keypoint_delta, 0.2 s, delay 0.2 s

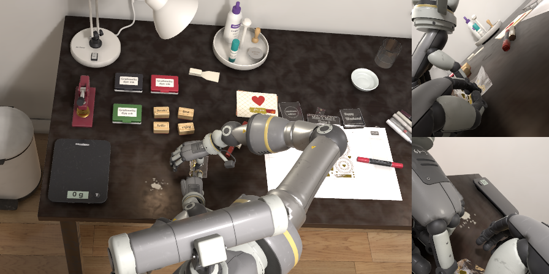R 132 1576 956, -17 98 -3, -97 -18 -15, 49, tips 13 10 104, 18 71 105, 4 72 105, -11 71 102, -23 71 92. L 165 1611 899, 0 94 35, 1 35 -94, 0, tips 27 -65 80, 24 -92 101, 5 -33 54, -8 -32 50, -18 -32 46. Camera 2360, 10 82 56, 99 -12 0

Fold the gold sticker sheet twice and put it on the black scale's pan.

R505500501486497498513502501t500506500i500492500m500491500r500492500l500493500 L500502501499500497499500497t500500500i500504501m499500500r500500500l500501501
